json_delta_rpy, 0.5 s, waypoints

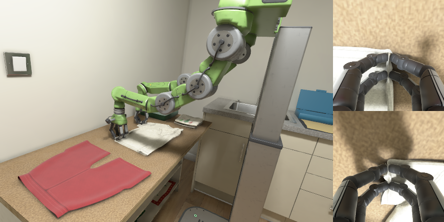R 648 -132 11, 1 0 -100, -90 -44 -1, 0, tips 18 -8 143, 18 7 142, -18 6 142, -18 -7 142. L 596 160 12, 1 0 -100, 100 -8 1, 0, tips 18 8 143, 18 -7 142, -18 -7 142, -18 8 142. Base. Camera -44 867 466, 43 -86 -28, -88 -47 10

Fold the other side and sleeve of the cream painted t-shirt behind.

{"right": {"position": {"x": -7.9, "y": -3.1, "z": -5.0}, "rotation": {"roll": -0.1, "pitch": 0.5, "yaw": 0.0}, "thumb": {"thumb_x": 0.0, "thumb_y": 26.0, "thumb_z": -16.0}, "index": {"index_x": 0.0, "index_y": -34.9, "index_z": -25.0}, "middle": {"middle_x": 0.0, "middle_y": -34.7, "middle_z": -25.0}, "ring": {"ring_x": 0.0, "ring_y": 36.0, "ring_z": -26.0}}, "left": {"position": {"x": -5.3, "y": 1.1, "z": -5.0}, "rotation": {"roll": 0.1, "pitch": 0.4, "yaw": 0.1}, "thumb": {"thumb_x": 0.0, "thumb_y": -24.9, "thumb_z": -15.2}, "index": {"index_x": 0.0, "index_y": 33.8, "index_z": -23.3}, "middle": {"middle_x": 0.0, "middle_y": 36.0, "middle_z": -26.0}, "ring": {"ring_x": 0.0, "ring_y": -36.1, "ring_z": -25.1}}, "base": {"forward": -0.2, "left": -0.3, "turn_left": 0.0}}
